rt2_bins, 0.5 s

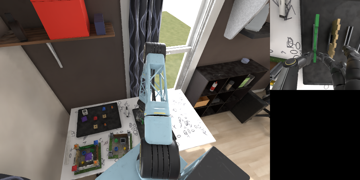R 456 -294 82, 1 -2 -100, -40 -92 1, 2, tips 0 -14 175, 30 97 175, 0 11 178, -30 101 174. Base. Camera 4 153 1167, 55 -43 -72, -62 -79 0

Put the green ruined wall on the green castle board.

0 126 139 176 116 120 126 255 128 128 128 128 126 129 128 128 128 128 123 130 128 128 128
